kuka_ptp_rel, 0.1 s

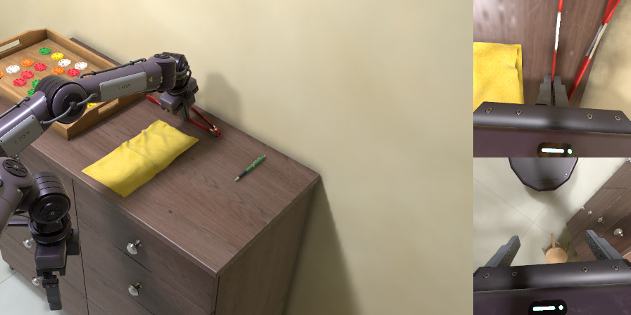R joints 150 10 -100 112 -63 54 -160, 304 44 156, 0 0 -100, 0 100 0, 110. L joints -65 139 -3 31 -28 57 69, 583 708 22, 20 22 -96, 65 70 29, 3. Torso joints 561. Camera 460 -672 1079, 16 74 -65, 99 -13 9

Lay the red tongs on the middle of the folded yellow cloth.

L: PTP_REL {A1 -0.16, A2 0.13, A3 -0.07, A4 -0.43, A5 0.03, A6 0.38, A7 0.07}
L: GRIP(0.2)
